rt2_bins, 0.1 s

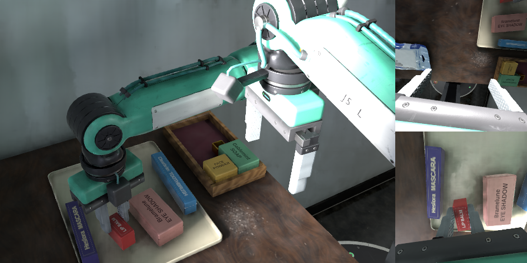R 644 -139 64, 0 0 -100, -94 -33 0, 25. L 424 -8 240, 0 0 -100, 0 -100 0, 110. Camera 696 360 620, -31 -74 -60, -92 39 0

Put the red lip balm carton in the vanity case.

0 120 123 137 128 128 126 255 128 128 128 128 128 128 0
